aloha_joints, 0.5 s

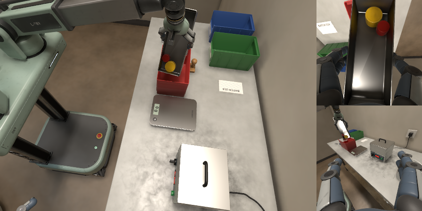R joints 61 96 113 77 -107 3, 474 -469 312, 69 68 -24, 70 -72 -1, 126, tips 0 -75 146, 12 74 147, -12 74 147. L joints -4 107 244 -22 -100 -12, 713 210 281, 12 36 -93, -98 20 -5, 94, tips 0 58 146, 12 -53 147, -12 -53 147. Torso joints 685. Camera 696 -380 786, -3 49 -87, 99 13 3
[-0.074, 1.866, 0.244, -0.380, -1.753, -0.208, 0.74, 0.000, 0.058, 0.146, 0.012, -0.053, 0.147, -0.012, -0.053, 0.147, 1.069, 1.678, 0.113, 1.348, -1.862, 0.054, 1.00, 0.000, -0.075, 0.146, 0.012, 0.074, 0.147, -0.012, 0.074, 0.147, 0.685]

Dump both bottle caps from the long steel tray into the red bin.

[-0.184, 1.777, 0.241, -0.826, -1.716, -0.105, 0.62, 0.000, 0.021, 0.142, 0.012, -0.023, 0.144, -0.012, -0.025, 0.145, 1.069, 1.677, 0.113, 1.348, -1.863, 0.054, 1.00, 0.000, -0.075, 0.146, 0.012, 0.074, 0.147, -0.012, 0.074, 0.147, 0.685]
